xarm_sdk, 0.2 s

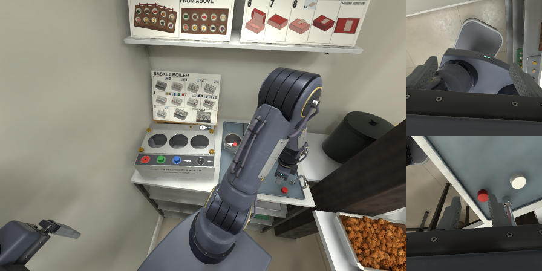R -28 -532 122, -15 -3 -99, 15 -99 0, 41. L 250 157 383, 0 0 -100, 34 -94 0, 110. Base. Head -47 48. Camera 24 -58 768, 46 -49 -74, -73 -68 0
right.set_servo_cartesian([-27.5, -532.2, 121.9, 179.9, 8.8, 8.8])
right.set_gripper_position(317)
left.set_servo_cartesian([249.9, 156.7, 383.1, 179.8, -0.1, 19.8])
left.set_gripper_position(850)
base.move(0.0, 0.0, 0.0)
head.move(-47.0, 48.1)

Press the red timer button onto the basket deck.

right.set_servo_cartesian([-63.9, -554.1, 98.9, 180.1, 10.3, 6.9])
right.set_gripper_position(312)
left.set_servo_cartesian([249.5, 156.3, 383.2, 179.9, -0.1, 19.8])
